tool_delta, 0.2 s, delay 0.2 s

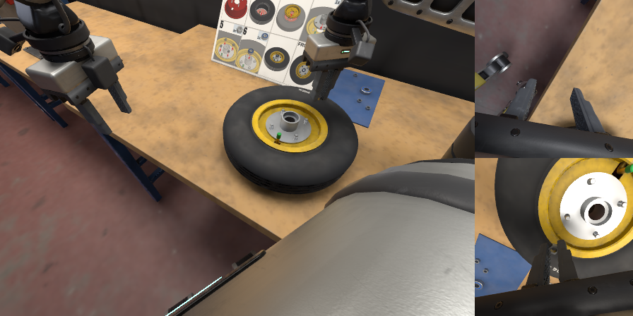R 187 277 381, 1 100 1, -98 1 -20, 12. L -234 256 283, 0 100 0, 30 0 95, 50. Base. Head -32 54. Camera 408, 0 81 59, 100 0 0

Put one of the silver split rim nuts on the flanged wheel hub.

R527529512499500452488 B500500500
